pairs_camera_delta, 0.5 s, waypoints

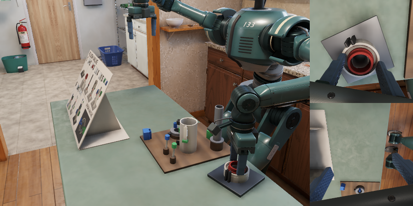R -55 -308 1226, 3 92 40, 81 -26 53, 110. L 242 179 803, 3 91 42, -2 -42 91, 57. Base. Camera 546, -3 -91 -40

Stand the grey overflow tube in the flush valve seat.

R: position x=+0 y=+0 z=-1 | L: position x=-4 y=-74 z=-22 rotation rx=+0.1 ry=+0.0 rz=+0.0 grip=-11 | base forward=+0 left=+0 turn_left=+0.0
